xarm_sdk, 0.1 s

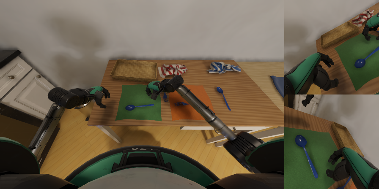R 443 -63 874, 1 0 -100, 77 64 0, 23, tips 15 28 125, 23 66 126, 6 65 125, -10 40 66, -21 39 60. L 364 198 935, -1 -17 -98, -100 1 0, 47, tips 15 -16 124, 23 -78 125, 6 -78 125, -10 -40 66, -21 -39 59. Base. Head 0 52. Camera 95 0 1377, 58 0 -82, 0 -100 0
right.set_servo_cartesian([443.5, -63.2, 873.8, 179.9, 0.4, 129.6])
right.set_gripper_position(200)
right.move_thumb(14.7, 27.9, 124.8)
right.move_index(23.3, 65.7, 125.7)
right.move_middle(6.0, 65.5, 125.4)
right.move_ring(-10.0, 40.2, 66.2)
right.move_little(-21.4, 38.8, 59.6)
left.set_servo_cartesian([364.1, 197.6, 934.8, 179.8, -10.0, -90.3])
left.set_gripper_position(414)
left.move_thumb(14.7, -15.8, 124.0)
left.move_index(23.5, -77.7, 125.4)
left.move_middle(5.9, -77.5, 125.5)
left.move_ring(-9.9, -40.1, 65.9)
left.move_little(-21.4, -39.0, 59.3)
base.move(0.0, 0.0, 0.0)
head.move(-0.1, 51.9)

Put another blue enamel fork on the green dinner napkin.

right.set_servo_cartesian([460.8, -83.1, 873.3, 179.5, 0.1, 139.6])
right.move_thumb(14.7, 28.0, 124.8)
right.move_middle(6.0, 65.5, 125.3)
right.move_ring(-10.1, 40.6, 65.5)
right.move_little(-21.0, 39.2, 59.1)
left.set_servo_cartesian([364.1, 197.6, 934.8, 179.7, -10.0, -90.3])
left.set_gripper_position(413)
left.move_thumb(14.8, -15.6, 124.0)
left.move_index(23.5, -77.8, 125.8)
left.move_middle(5.9, -77.6, 125.4)
left.move_ring(-9.9, -40.3, 65.7)
left.move_little(-21.5, -39.0, 58.7)
base.move(-0.1, 0.0, 0.0)
head.move(0.0, 51.9)
